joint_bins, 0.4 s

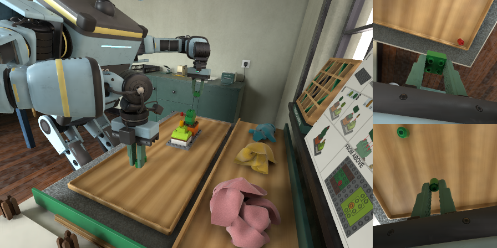R joints 98 59 -79 114 78 -88 -37, 455 -287 70, 0 0 -100, 100 4 0, 14. L joints 125 63 -98 122 92 -87 -29, 427 286 153, 0 0 -100, -100 -4 0, 31. Torso joints 390. Base. Camera 721 -639 373, -32 86 -39, 93 37 7

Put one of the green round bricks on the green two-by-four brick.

137 129 135 132 138 116 130 1 128 128 128 128 128 128 128 0 128 128 128 128
